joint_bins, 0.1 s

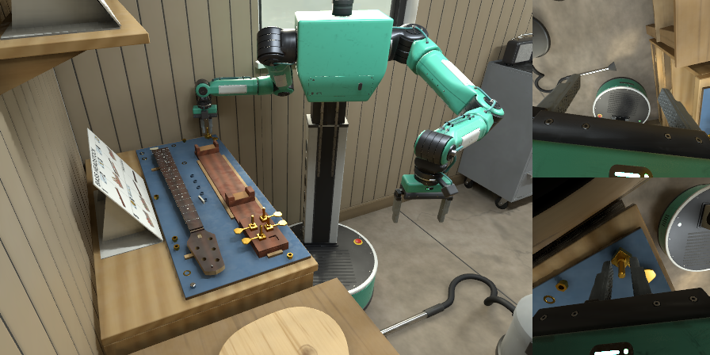R joints -53 -10 85 110 52 -92 96, -189 -566 53, 1 0 -100, -8 100 0, 24. L joints 68 21 -66 72 66 -97 45, 702 131 197, 0 0 -100, 0 -100 0, 110. Torso joints 791. Base. Camera 1524 -257 833, -85 -1 -52, 0 100 -2

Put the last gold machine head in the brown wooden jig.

128 128 128 128 128 128 128 56 128 128 128 128 128 128 128 255 128 128 128 128
